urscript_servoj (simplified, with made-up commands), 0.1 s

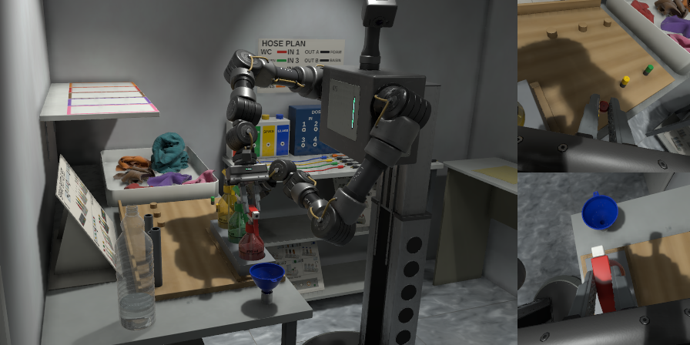R joints 104 -13 -120 81 -29 15 -78, 489 201 199, -2 50 -87, 100 4 0, 21. L joints 28 1 -80 106 31 -69 18, 440 -154 101, 63 -50 -59, -63 -78 0, 13. Torso joints 804. Base. Camera 860 1463 695, -28 -92 -29, -96 29 2
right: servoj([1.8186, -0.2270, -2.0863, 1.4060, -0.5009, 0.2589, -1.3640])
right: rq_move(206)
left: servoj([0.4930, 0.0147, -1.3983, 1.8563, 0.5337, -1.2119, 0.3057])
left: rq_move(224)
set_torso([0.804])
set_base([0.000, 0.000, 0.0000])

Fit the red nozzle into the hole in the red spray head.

right: rq_move(255)
left: servoj([0.5210, 0.1200, -1.5307, 1.9881, 0.6500, -1.1163, 0.2330])
left: rq_move(255)
set_base([0.000, 0.000, 0.0001])
